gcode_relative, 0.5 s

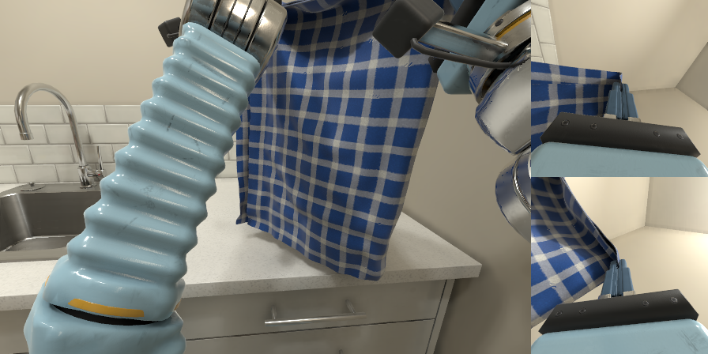R 177 329 1329, 12 70 71, -12 -70 71, 3. L -7 522 1356, 9 90 42, -4 -42 91, 3. Camera -21 95 1200, 9 95 -29, 100 -9 0

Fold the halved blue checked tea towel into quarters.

T1 G91 G1 X9.5 Y18.1 Z-20.7 A-1.4 B0.2 C-0.5 S0.1
T2 G91 G1 X8.6 Y17.0 Z-22.6 A-2.8 B0.3 C-1.2 S0.0
